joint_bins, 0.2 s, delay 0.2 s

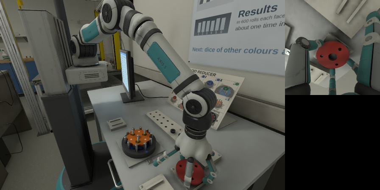R joints 60 67 66 0 47 36, 393 -573 35, 0 0 -100, -10 -99 0, 86, tips 0 -50 146, 109 -36 132, 30 42 147, -30 41 146, -109 -35 133. Torso joints 671. Base. Camera 162 -835 436, 25 90 -37, 96 -28 -3

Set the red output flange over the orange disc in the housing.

128 103 154 128 127 128 114 128 128 128 125 129 130 127 127 128 128 127 128 131 129 130 128 128 128 128
